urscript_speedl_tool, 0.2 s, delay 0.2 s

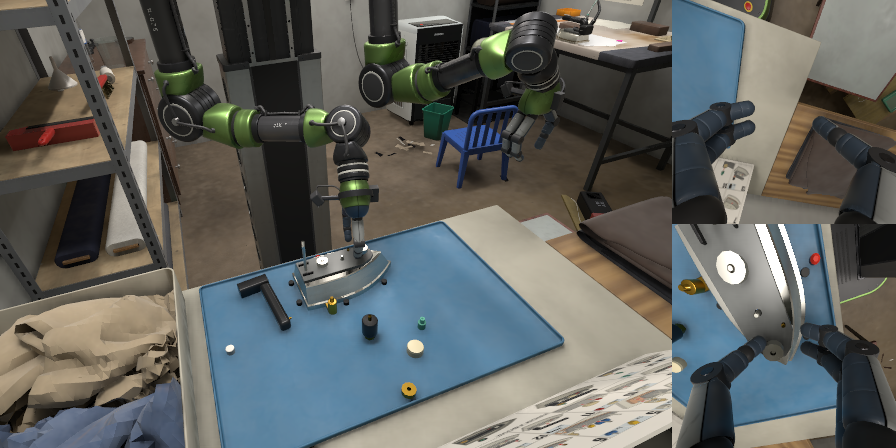R 18 536 663, 0 100 -1, -11 1 99, 37, tips 0 -29 146, 12 26 146, -12 26 146. L 387 401 784, 0 100 0, 84 0 54, 60, tips 0 39 137, 12 -38 138, -12 -38 138. Base. Camera 1419, -2 59 81, 100 4 0

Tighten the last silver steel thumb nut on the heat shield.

speedl(in_tool([0.015, 0.025, -0.003, 0.00, 0.00, 0.00]), a=5) # right
rq_move(184) # right
set_thumb([0.000, 0.005, -0.003]) # right
set_index([0.000, 0.000, 0.000]) # right
set_middle([0.000, 0.000, 0.000]) # right
speedl(in_tool([0.000, 0.000, 0.000, 0.00, 0.00, 0.00]), a=5) # left
rq_move(134) # left
set_thumb([0.000, 0.000, 0.000]) # left
set_index([0.000, 0.000, 0.000]) # left
set_middle([0.000, 0.000, 0.000]) # left
set_base([0.000, 0.000, 0.00])
